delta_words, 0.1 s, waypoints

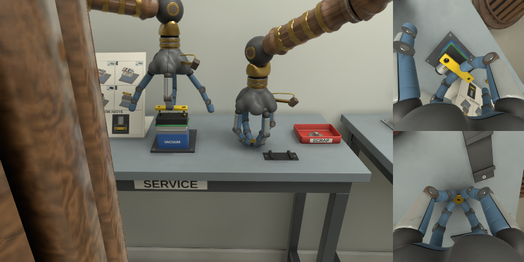R 173 446 864, 0 100 0, -93 0 -38, 21, tips 0 -20 178, 20 0 178, -1 20 177, -20 -1 178. L -85 333 870, -3 99 -11, -3 -11 -99, 16, tips 0 18 162, 121 0 175, 0 -18 162, -121 0 175. Base. Camera 465, -1 43 90, 100 2 0

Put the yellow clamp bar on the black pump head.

R right 0 close 14t500518490i474497484m501477486r526500484 L down 6 tipaway 0 close 14t500497498i501500499m500504498r500500500 B500500500
